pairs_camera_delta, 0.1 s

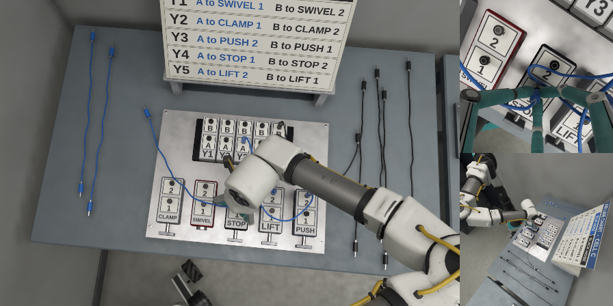R 20 135 1017, -6 28 96, 100 8 4, 7, tips 0 -10 198, 7 6 199, -7 6 199. Base. Camera 1083, -1 -24 -97

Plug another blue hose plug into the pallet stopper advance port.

position x=-1 y=-2 z=-6 rotation rx=+0.1 ry=+0.0 rz=+0.0 grip=+21 thumb thumb_x=+0 thumb_y=-11 thumb_z=+1 index index_x=+12 index_y=+5 index_z=+1 middle middle_x=-12 middle_y=+4 middle_z=+0 | base forward=+0 left=+0 turn_left=+0.0
